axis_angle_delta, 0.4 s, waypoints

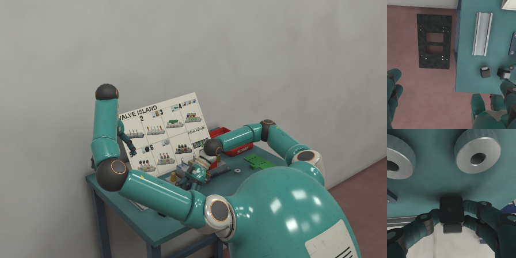R 404 127 29, -2 71 -70, -100 0 3, 24, tips 0 -21 145, 12 21 146, -12 21 146. L 470 346 261, 0 0 -100, 0 -100 0, 126, tips 0 75 145, 12 -74 147, -12 -74 147. Base. Camera -750 920 1007, 72 -54 -44, -61 -79 -3

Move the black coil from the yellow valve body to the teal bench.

right position: 0.0 -0.1 3.0; rotation: -0.03 0.72 -0.70 24.5; gripper: 1.0; thumb: 0.0 1.8 -0.7; index: 0.0 -1.4 -0.4; middle: 0.0 -1.5 -0.5
left position: 0.0 0.0 0.0
base: 0.0 0.0 0.0
